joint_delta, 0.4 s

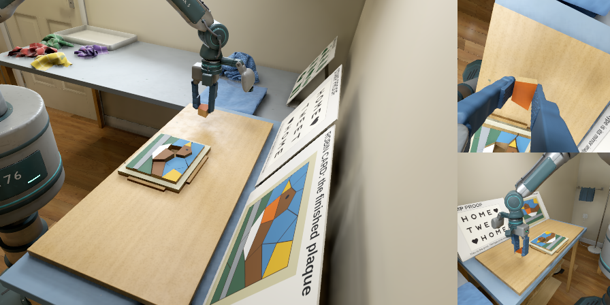R joints -59 50 83 0 47 131, 358 554 85, 0 0 -100, 95 32 0, 34. Torso joints 255. Camera 887 -199 554, -41 71 -58, 83 55 9

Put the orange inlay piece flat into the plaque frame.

R560439626499441454498
